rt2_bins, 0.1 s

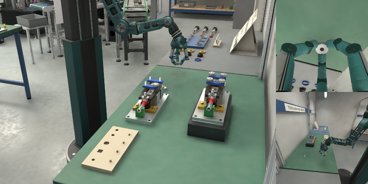R 456 270 98, 0 0 -100, -96 -27 0, 20, tips 0 -18 152, 15 9 152, -17 10 151. Base. Camera 1481 -1060 699, -65 63 -43, 70 71 -2

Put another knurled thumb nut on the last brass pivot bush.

0 133 110 131 129 128 120 246 128 128 128 128 128 128 128 128 128 128 128 128
